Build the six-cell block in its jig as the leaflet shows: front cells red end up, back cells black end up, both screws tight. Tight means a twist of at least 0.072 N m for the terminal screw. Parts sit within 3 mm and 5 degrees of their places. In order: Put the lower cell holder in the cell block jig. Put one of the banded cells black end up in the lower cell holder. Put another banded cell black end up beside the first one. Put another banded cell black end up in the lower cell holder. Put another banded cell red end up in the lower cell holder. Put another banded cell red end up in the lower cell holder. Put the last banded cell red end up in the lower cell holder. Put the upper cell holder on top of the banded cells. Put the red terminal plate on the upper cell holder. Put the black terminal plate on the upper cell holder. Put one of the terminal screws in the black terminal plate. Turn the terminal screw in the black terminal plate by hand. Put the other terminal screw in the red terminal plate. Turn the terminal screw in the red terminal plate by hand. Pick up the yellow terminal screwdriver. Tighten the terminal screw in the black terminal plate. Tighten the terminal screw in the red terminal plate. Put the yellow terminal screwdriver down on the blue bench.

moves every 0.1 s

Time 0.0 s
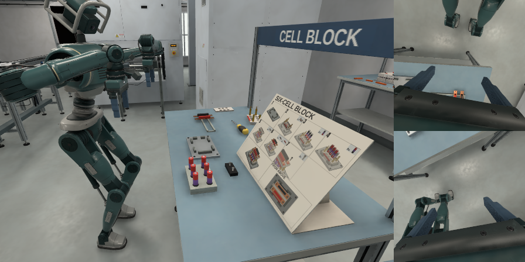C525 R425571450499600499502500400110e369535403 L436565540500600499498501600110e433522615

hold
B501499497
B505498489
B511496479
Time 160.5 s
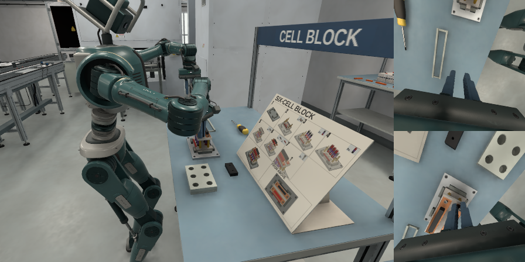C525 R505601452499600500432500427008e493550377 L491575529501600500402501482020e451521594

R498500499500557500500
R498500499500559500500
R498500500500559500500
R498500500500559500500
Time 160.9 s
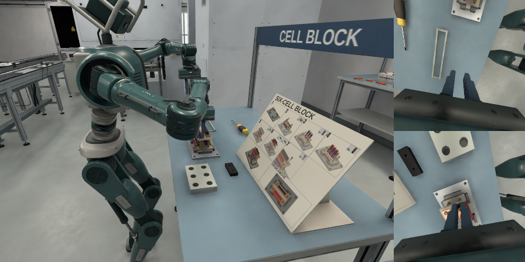C525 R504601451499600501400499495008e492552377 L491575529501600500402501482020e451521594

R498500501500558500500
R499500501500557500500
R499500501500549500500
R500500501500535500514
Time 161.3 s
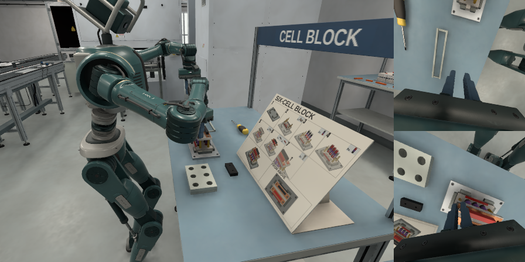C525 R503601451500600501433499574009e491555378 L491575529501600500402501482020e451521594

R501500500500507500504
R501500499500478500500
R501500498500457500500e501492499
R502500498500446500500
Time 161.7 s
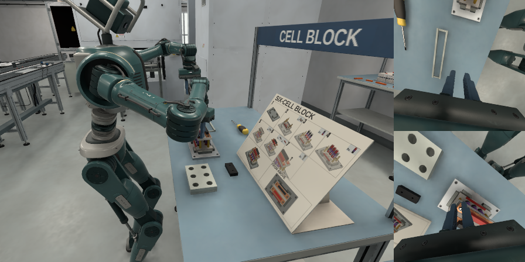C525 R503601451500600501415499553012e492554377 L491575529501600500402501482020e451521594

R502500499500442500500
R502500500500441500500
R502500500500441500500
R502500501500442500500
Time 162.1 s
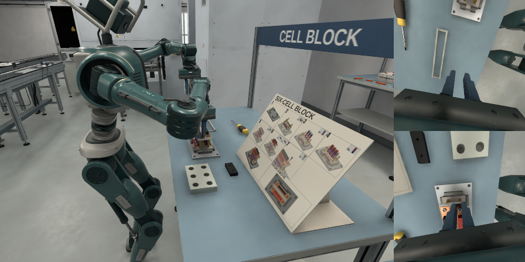C525 R504601451499600500405499468012e492552377 L491575529501600500402501482020e451521594

R502500501500442500500
R501500502500443500500
R501500502500451500500
R501500502500465500488
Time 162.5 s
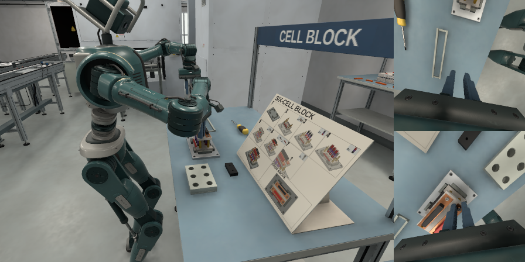C525 R504601452499600500465499406012e493550378 L491575529501600500402501482020e451521594

R500500501500494500500
R500500499500523500500e500498499
R499500498500543500500
R499500498500554500500
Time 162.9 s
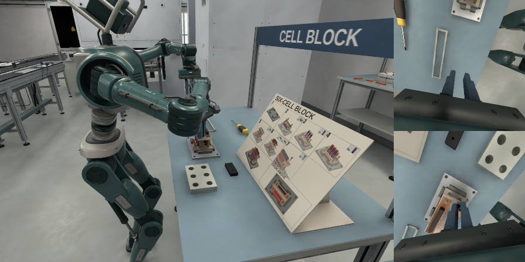C525 R505601452499600500440500420008e493550377 L491575529501600500402501482020e451521594

R498500498500558500500
R498500499500558500500
R498500500500558500500
R499500500500558500500
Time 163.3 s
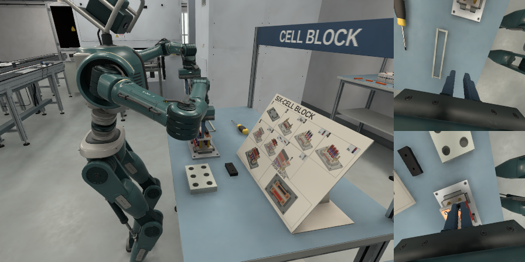C525 R504601451499600501400499495008e492552377 L491575529501600500402501482020e451521594

R499500500500559500500
R499500501500557500500
R499500501500549500500e500501501
R500500501500538499500
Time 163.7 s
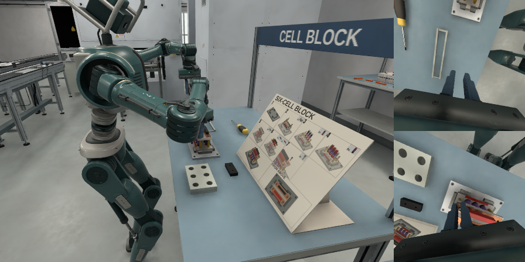C525 R503601451500600501434499575008e492554378 L491575529501600500402501482020e451521594

R501500500500521499500
hold
R501500499500501500500
hold
R501500499500498500514
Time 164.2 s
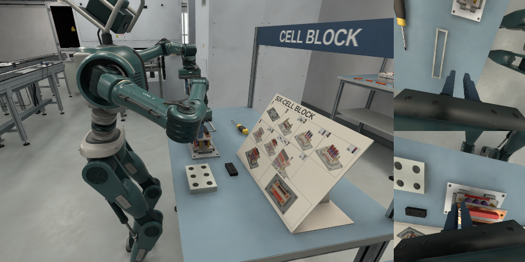C525 R502601451500600501443499582008e492555378 L491575529501600500402501482020e451521594

R502500499500485500504
R502500499500470500500
R501500499500456500500
R502500498500446499500
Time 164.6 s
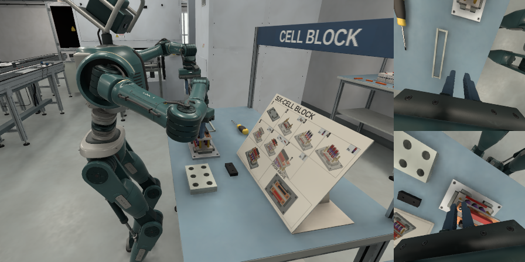C525 R503601451500600501415499553012e492554377 L491575529501600500402501482020e451521594

R502500498500442500500
R502500499500442500500
R502500501500442500500
R502500501500441500500
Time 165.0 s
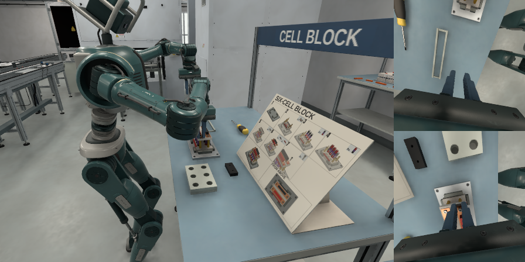C525 R504601451499600501405499468012e492552377 L491575529501600500402501482020e451521594

R502500502500441500500
R502500502500443500500e502494500
R501500502500451500500
R500500501500465500488
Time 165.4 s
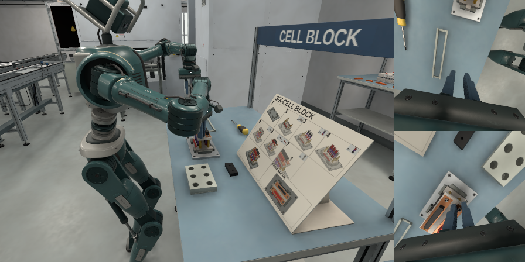C525 R505601452499600500459500409012e493550377 L491575529501600500402501482020e451520594

R500500500500494500500
R500500499500523500500
R499500498500543500500
R499500498500554500500
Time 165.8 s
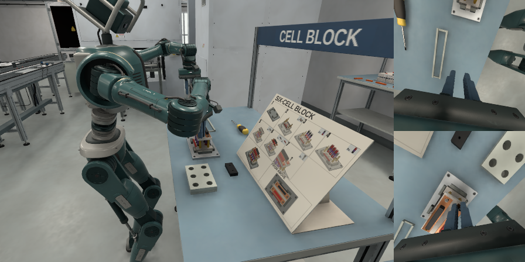C525 R505601452499600500440500420008e492551377 L491575529501600500402501482020e451521594

R498500498500558500500
R498500499500558500500e499501499
R498500500500558500500
R498500500500558500500
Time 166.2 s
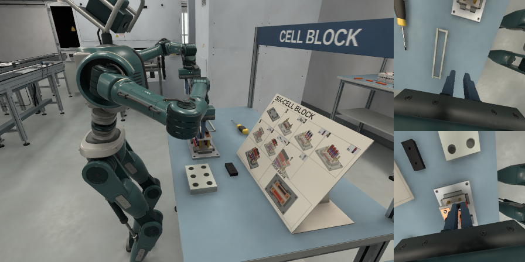C525 R504601451500600501401500484008e492552377 L491575529501600500402501482020e451520594

R498500500500559500500
R499500501500558500500
R500500501500549500500
R500500501500535500514
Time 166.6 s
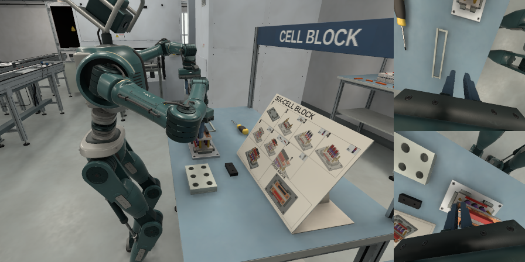C525 R503601451500600501429499570008e491555378 L491575529501600500402501482020e451520594

R501500499500507500504
R501500499500478500500
R502500498500457500500
R502500498500446500500
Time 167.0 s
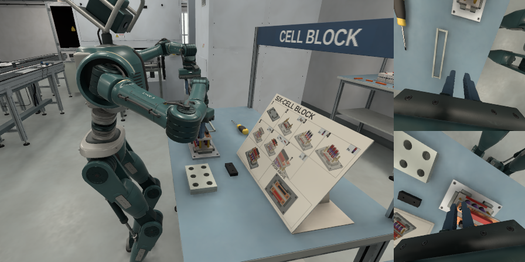C525 R503601451500600501415499553012e491554377 L491575529501600500402501482020e451520594

R502500499500442500500e501492497
R502500500500441500500
R502500501500442500500
R502500501500442500500
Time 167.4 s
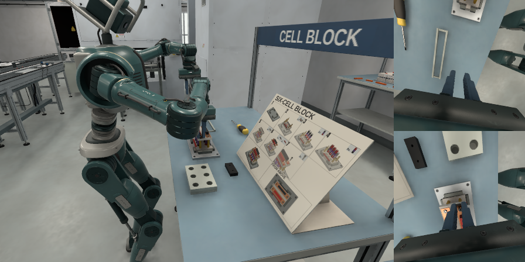C525 R504601451499600500402499479012e492551377 L491575529501600500402501482020e451520594

R502500501500441500500
R501500501500443500500
R501500502500451500500
R501500502500465500488
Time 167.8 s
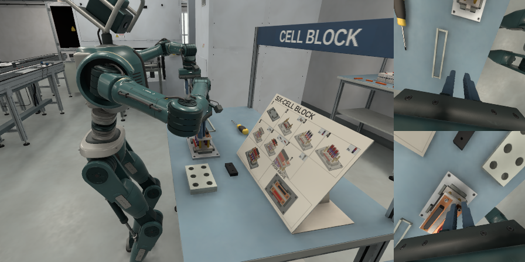C525 R505601452499600500459499409012e493550377 L491575529501600500402501482020e451520594

R500500500500494500500
R499499499500523500500
R499500499500543500500e499501498
R499500499500553500500
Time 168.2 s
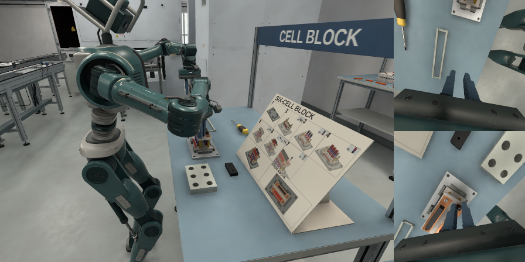C525 R504601452499600500440499420012e493550377 L491575529501600500402501482020e451520594

R499500499500557500500
R498500499500559500500
R498500499500559500500
R498500500500559500500
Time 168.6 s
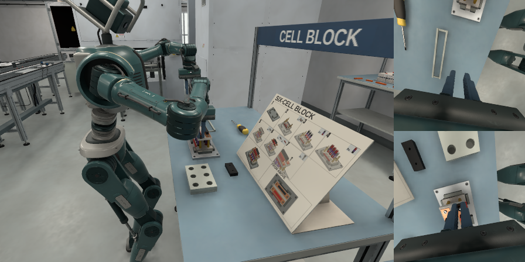C525 R504601451499600501400499495008e492553377 L491575529501600500402501482020e451520594

R498500501500558500500e500502501
R499500501500557499500
R500500501500549499500
R500500501500537500500
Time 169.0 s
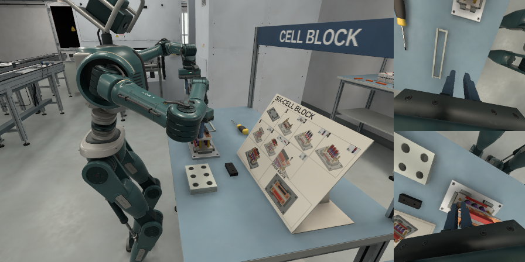C525 R503601451500600501423499564008e492554377 L491575529501600500402501482020e451521594

R501500500500521500500
hold
hold
R502500499500486499515
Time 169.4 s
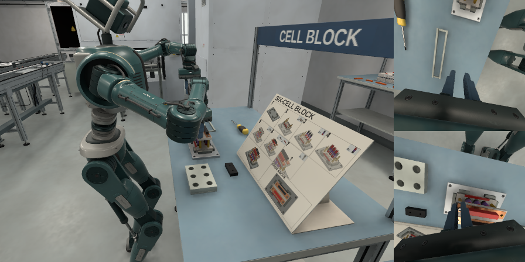C525 R502601451500600501443499582008e492555378 L491575529501600500402501482020e451521594

R503500498500469499504
R502500498500455500500
R502500498500446500500
R502501498500442500500
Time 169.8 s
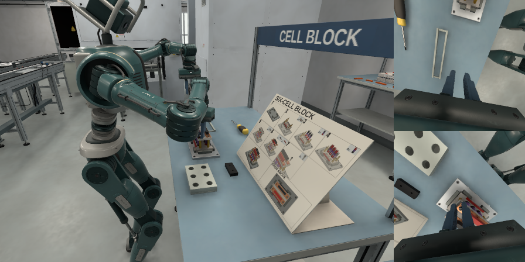C525 R504601451500600501406499533012e491553377 L491575529501600500402501482020e451521594

R502501499500442500500
R502500501500441500500
R502499501500441500500e503491502
R502500501500441500500
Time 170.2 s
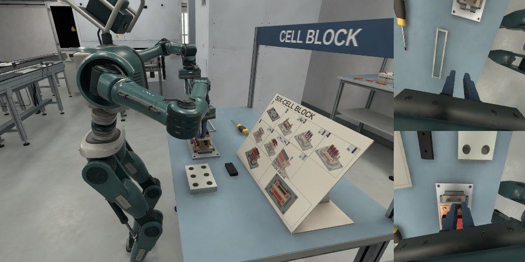C525 R504601451499600500415499448012e492551377 L491575529501600500402501482020e451521594

R502500501500443500500
R501500502500452500500
R500500502500465500488
R500500501500493500500
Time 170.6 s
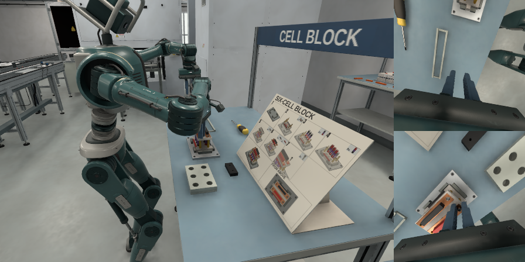C525 R505601452499600500469499405012e493549377 L491575529501600500402501482020e451521594

R499500499500522500500
R499500498500543500500
R498500498500554500500
R498500498500558500500
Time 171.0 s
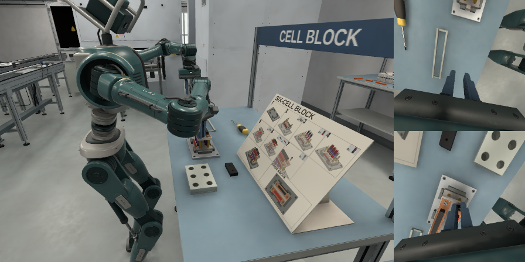C525 R504601452499600500425500434008e492551377 L491575529501600500402501482020e451521594

R498500499500559500500
R498500500500559500500
R499500500500559500500e499502499
R498500501500558500500
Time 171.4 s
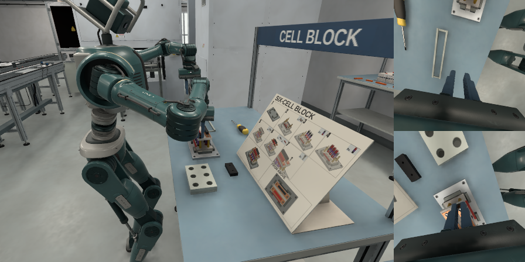C525 R504601451499600501402499517008e492553377 L491575529501600500402501482020e451520594

R499500501500557500500
R500500501500549500500
R501500500500535500515
R501500499500507499504
